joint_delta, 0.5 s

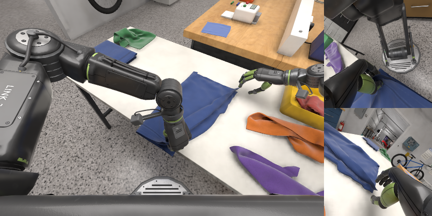R joints 58 67 -66 66 138 -58 -80, 534 -395 63, 19 28 -94, 54 77 34, 39, tips 15 20 125, 21 74 126, 4 74 125, -13 75 122, -27 77 109. L joints 95 11 -108 111 105 -61 -57, 285 -28 48, 27 15 -95, 83 47 31, 0, tips 17 -41 123, 22 -56 125, 4 -52 124, -13 -50 122, -28 -52 109. Torso joints 378. Base. Head 0 55. Camera 95 -3 535, 57 0 -82, 0 -100 0

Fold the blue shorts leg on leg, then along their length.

R529560474632432564625499t500500500i500500500m500499500r500499500l500500500 L495474504496493455381500t500490496i499507497m500501499r500500500l500500500 T504 B500500500 E500500
